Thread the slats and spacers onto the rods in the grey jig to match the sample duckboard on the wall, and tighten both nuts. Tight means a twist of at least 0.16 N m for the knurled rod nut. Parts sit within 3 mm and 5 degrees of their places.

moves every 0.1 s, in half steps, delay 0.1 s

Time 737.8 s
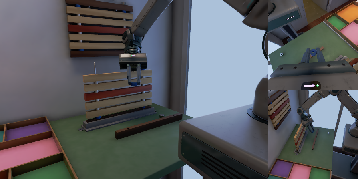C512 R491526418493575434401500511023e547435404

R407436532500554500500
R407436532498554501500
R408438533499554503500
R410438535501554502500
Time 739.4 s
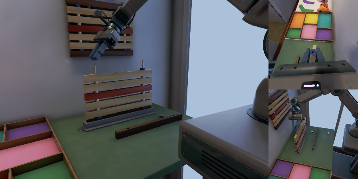C512 R457508429452574453430500571023e543432398

R499506498
R500506500
R500508500
R500510500
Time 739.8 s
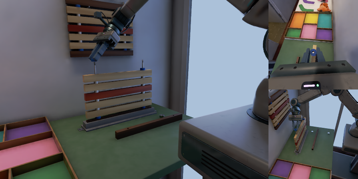C512 R456509429452574453430500571023e542433398

R502510499
hold
hold
hold
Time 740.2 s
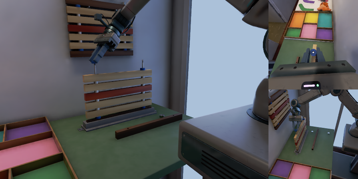C512 R457510429452574453430500571023e542433399

hold
hold
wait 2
R501516502
R503532503
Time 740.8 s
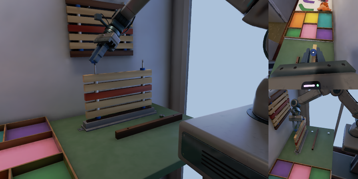C512 R457510429452574453430500571023e542433399

R503542501
R502544499
R502536499
R501524502
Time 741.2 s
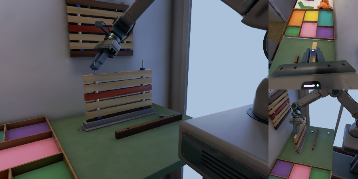C512 R457519429452574453430500571023e541436401

R501512502
hold
hold
R502500499500500500515
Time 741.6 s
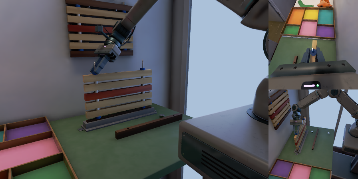C512 R457522429452574453430500571023e541437402

hold
hold
hold
R501498502
R511490513
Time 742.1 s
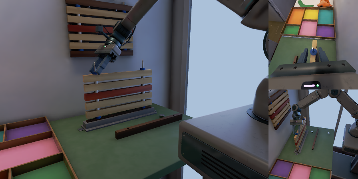C512 R457522429452574453430500571038e541437402

R525480520
R540472521502500499500
R554474511503502497500
R566490487504506494500
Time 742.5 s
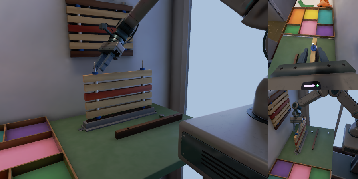C512 R465517433453575454430500572038e546433401

R578510463505508492500
R579534455509506490500
R571556457509508490500
R562576465509508490500
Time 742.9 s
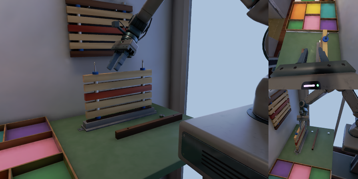C512 R481524425455581461435500576038e553423393

R555586470508508488500
R547592473508508488500
R542594475506508489500
R541594480507508491500
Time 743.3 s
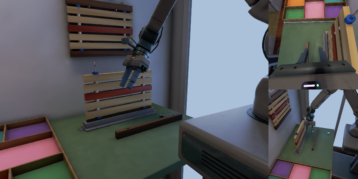C512 R492543419459586469439500580038e553424395

R540592480507506491500
R536582482507506491500
R531570486505506492500
R522550489504504494500
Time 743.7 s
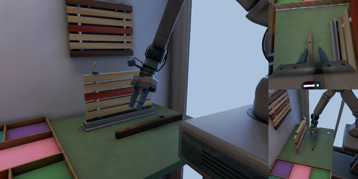C512 R500561415464590475443500582038e551430401

R514532492503502497500
R507514495501502497500
hold
hold
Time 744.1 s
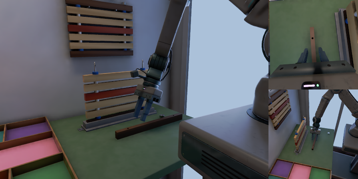C512 R502566414465591476445500583038e551432403

hold
R500500500
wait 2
R499512498
R499524496
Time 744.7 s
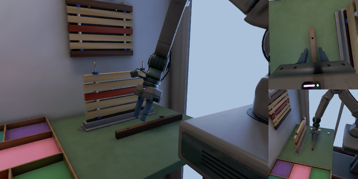C512 R502568413465591476444500583038e551433404

R499530498
R499528498
R499526498
R500522500
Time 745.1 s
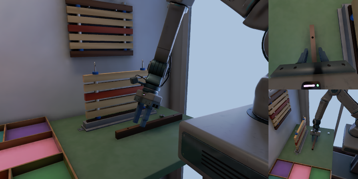C512 R501574413465591476444500583038e550438408

R500516500
R502512499
R502508499
R501506502
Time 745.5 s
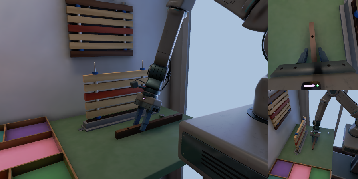C512 R502576413465591476444500583038e550440410

hold
R500500500
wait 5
R500500500500500500462
hold
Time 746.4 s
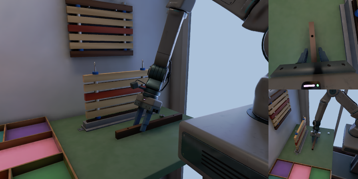C512 R502576413465591476444500583038e550440410

hold
hold
R500490500
R501470497
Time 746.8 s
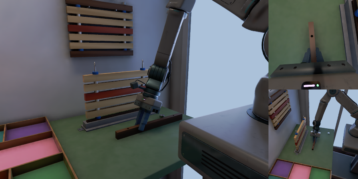C512 R502576413465591476444500583017e550440410

R498442501
R490416508
R479406519
R464410524
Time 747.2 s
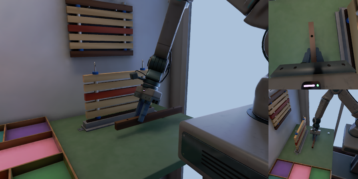C512 R500562414465591477445500583017e550428398

R456414530
R454412535
R455412534
R455414533
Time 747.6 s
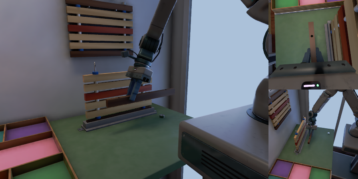C512 R490540422465591476445500583017e548422389

R453412533
R452410536
R452408536
R451410534
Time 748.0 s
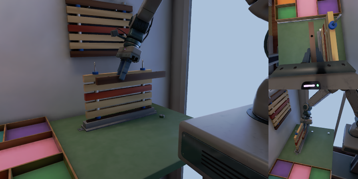C512 R481523429465591476444500583017e547420385

R454414531
R459424527
R467444521
R475470518
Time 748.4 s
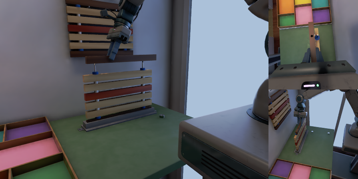C512 R471506435465591476444500583017e544422385

R484496513
R491516505
R498518501
R502510499
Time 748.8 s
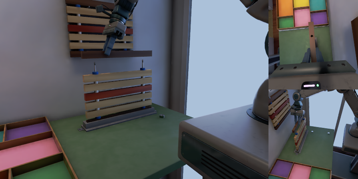C512 R468506437465591476444500583017e542424387

hold
hold
hold
R501502502
R501506502502498499500
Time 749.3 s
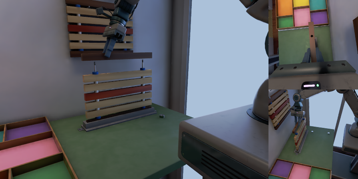C512 R468507437465591476444500583017e542424387

R501510502
R500510500
R500508500
R500508500
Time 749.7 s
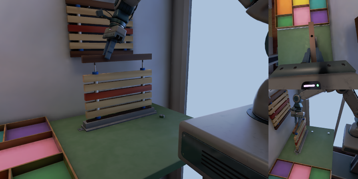C512 R468509438465591477444500583017e542424387

hold
hold
hold
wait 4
R502510499
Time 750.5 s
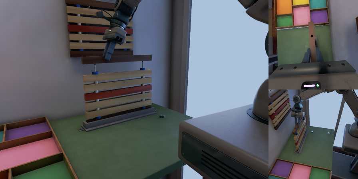C512 R468509438465591477444500583017e542425388

R502524499
R500532500
R500532500
R502526499
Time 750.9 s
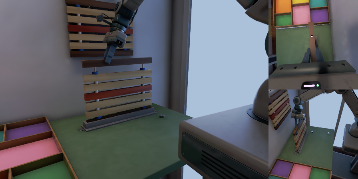C512 R468515437465591477444500583017e540426389

R502518499
R503508501
hold
hold
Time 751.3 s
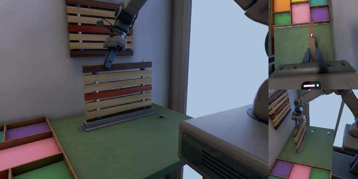C512 R468518437465591476444500583017e540427390

R500502500
R500502500500500500521
hold
hold
hold
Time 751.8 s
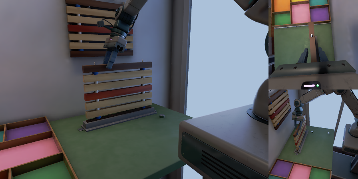C512 R468518438465591476444500583038e540427390

R502496499
R503478501
R508458499500496500500
R529448491503478497500
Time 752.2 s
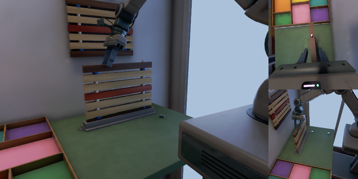C512 R470512437466591476441500581038e541425389

R549450483504456494500
R566456477506440493500
R577468477507432495500
R578482479507430495500
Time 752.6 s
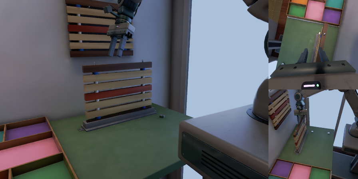C512 R485504432482593469412499547038e547421386

R573496483509430495500
R567512491509430496500
R562524500508428499500
R557538508508428499500
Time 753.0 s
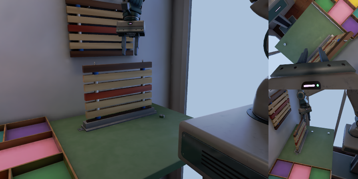C512 R499507431500596471400499496038e551418385

R549548515510430498500
R544556519511430500500
R543562522510430503500
R542568525508430505500e513510523
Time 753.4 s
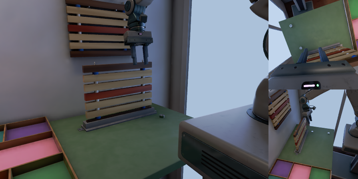C512 R508518435511597480413500451038e552419387

R538572526508430505500
R535574529507430508500
R533572530505430509500
R537570529505432509500
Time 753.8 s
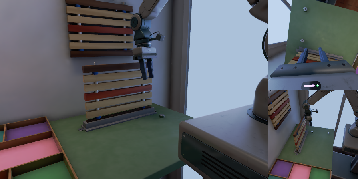C512 R517536442513599493456499410038e555422393

R538570526505432509500
R533570524504430509500
R531572525502430510500
R532574526500430511500
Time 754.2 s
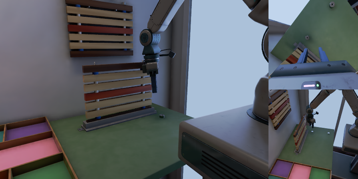C512 R523550446508600500500500400038e559427401

R533572526499432509500
R529564521499438509500
R524554517498446507500
R520538514498462505500
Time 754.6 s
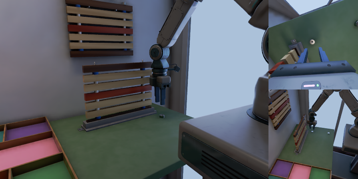C512 R530565452501600500549500413038e567436412

R514524509499476503500
R505512502499488503500
hold
R500500500
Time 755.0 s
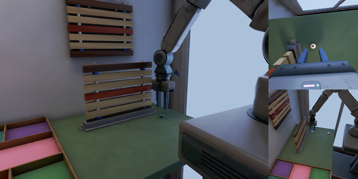C512 R531567452500600500556500417038e570439415

hold
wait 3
R501514502
R501526502
R501534502
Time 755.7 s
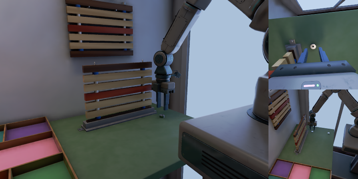C512 R531570453500600500555500417038e570441416

R501532502
R500528500
R500522500
R500518500
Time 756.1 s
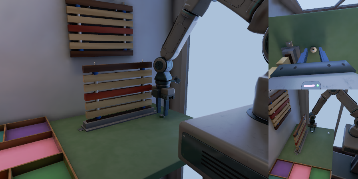C512 R531577453500600500555500417038e568445419

R500512500
R500506500
R499504498
hold
